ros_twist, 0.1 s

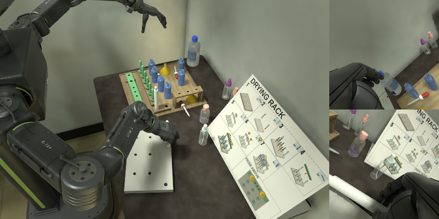R 525 -220 81, 7 3 -100, 97 -22 6, 13, tips 13 26 105, 20 51 106, 5 51 105, -9 36 47, -18 35 43. L 581 243 264, 10 -9 -99, -99 1 -10, 81, tips 13 10 103, 18 -89 104, 3 -90 105, -11 -90 102, -24 -88 86. Base. Camera 383 -762 875, 15 65 -75, 97 -24 -1

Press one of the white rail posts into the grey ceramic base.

right_twist: {linear: {x: -0.010, y: -0.053, z: 0.065}, angular: {x: -0.50, y: -0.18, z: 0.30}}
right_gripper: {position: 0.000}
right_thumb: {thumb_x: 0.000, thumb_y: 0.000, thumb_z: 0.000}
right_index: {index_x: 0.000, index_y: 0.000, index_z: 0.000}
right_middle: {middle_x: 0.000, middle_y: 0.000, middle_z: 0.000}
right_ring: {ring_x: 0.000, ring_y: 0.000, ring_z: 0.000}
right_little: {little_x: 0.000, little_y: 0.000, little_z: 0.000}
left_twist: {linear: {x: 0.000, y: 0.000, z: 0.000}, angular: {x: 0.00, y: 0.00, z: 0.00}}
left_gripper: {position: 0.081}
left_thumb: {thumb_x: 0.000, thumb_y: 0.000, thumb_z: 0.000}
left_index: {index_x: 0.000, index_y: 0.000, index_z: 0.000}
left_middle: {middle_x: 0.000, middle_y: 0.000, middle_z: 0.000}
left_ring: {ring_x: 0.000, ring_y: 0.000, ring_z: 0.000}
left_little: {little_x: 0.000, little_y: 0.000, little_z: 0.000}
cmd_vel: {linear: {x: 0.000, y: 0.000}, angular: {z: 0.00}}
